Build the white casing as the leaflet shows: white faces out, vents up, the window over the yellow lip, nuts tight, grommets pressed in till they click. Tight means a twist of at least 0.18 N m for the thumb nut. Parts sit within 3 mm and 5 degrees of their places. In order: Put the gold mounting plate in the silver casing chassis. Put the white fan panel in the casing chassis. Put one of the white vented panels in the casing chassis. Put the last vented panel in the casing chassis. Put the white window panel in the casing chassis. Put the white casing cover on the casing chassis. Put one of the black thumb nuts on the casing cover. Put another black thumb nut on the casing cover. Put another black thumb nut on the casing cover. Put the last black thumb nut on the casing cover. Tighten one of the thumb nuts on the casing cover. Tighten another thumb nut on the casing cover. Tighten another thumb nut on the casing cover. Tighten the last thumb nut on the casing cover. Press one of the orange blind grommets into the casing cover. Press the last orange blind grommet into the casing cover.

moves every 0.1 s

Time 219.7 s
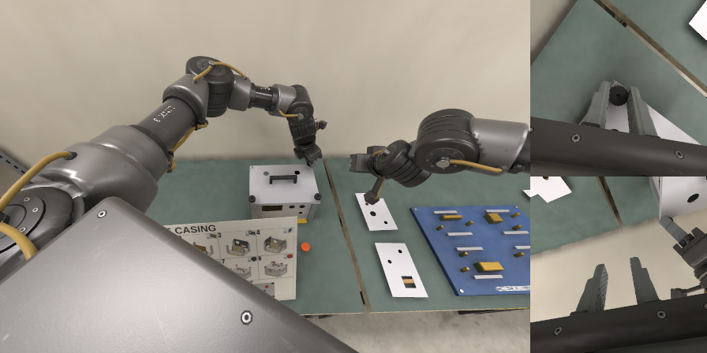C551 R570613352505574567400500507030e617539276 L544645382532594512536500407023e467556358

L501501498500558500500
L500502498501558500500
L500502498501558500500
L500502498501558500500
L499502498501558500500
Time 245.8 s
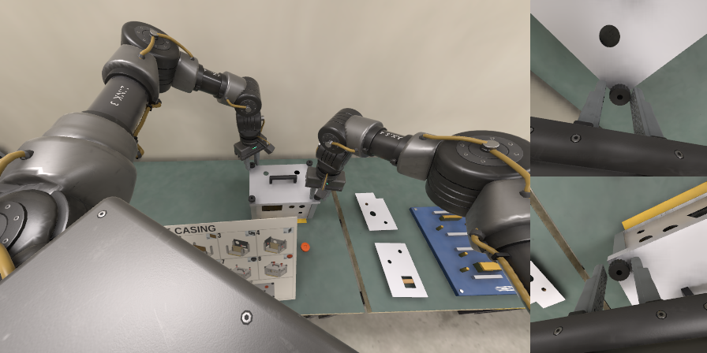C551 R544647342500600500401500511032e575557295 L486647379500600500425500434032e439543360

R500500500500447500500 L500500499500447500500
R500500500500437500500e495482501 L499500500500437500500
R500499500500436500500 L500500500500436500500
R500499499500436500500 L500500500500436500500
R500499499500435500500e499494501 L500500500500435500500
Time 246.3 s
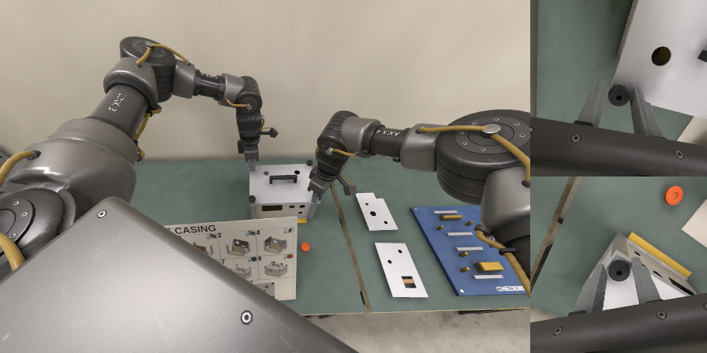C551 R544647342500600500434500424032e574549295 L486647379500600500511500401032e436549360

R501500500500435500500e500500501 L500500500500435500500
R501500500500435500500e501503500 L500500500500435500500
R500500500500435500500e499499501 L500500499500435500500
R499500500500436500500e498500500 L500500499500436500500
R499500500501436500500e500498500 L500499500500436500500
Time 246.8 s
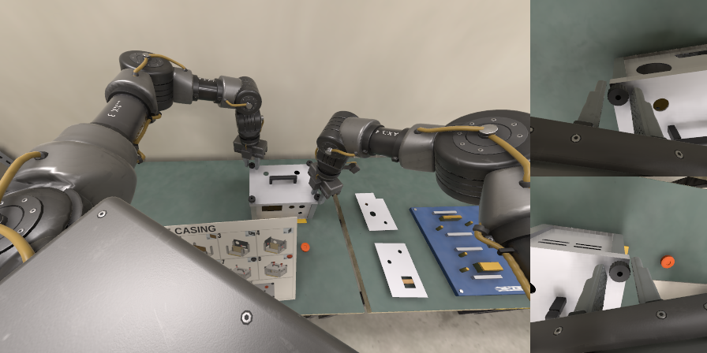C551 R544648343500600500550500413032e573549295 L486648379500600500598500478032e434554360

R500500499501436500500e502501500 L500500500500435500500e499505501
R501499500500436500500e501501500 L501500500500436500500e502500500
R501500500500435500500e500500501 L501500499499436500500
R500500500500435500500e500500500 L501499499499435500500e501500499
R500500499501436500500e501500499 L499500500500436500500e500499501
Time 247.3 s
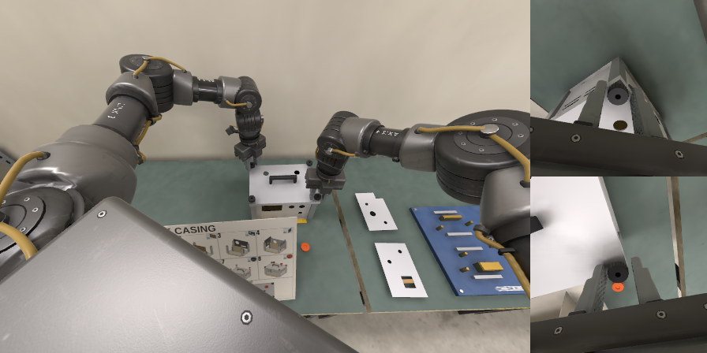C551 R544647343500600500600500507032e573549295 L486648379501600500562500578032e433556360

R500500500500436500500e500500500 L500499500500436501500e502498499
R500500500500436500500e500499500 L500500499500436500500e501499499
R500500500500435500500e499500501 L500500500500435500500
R500499499501435500500e501499500 L500500500500435500500e499498501
R500500500501435500500e501500499 L500500500499435500500
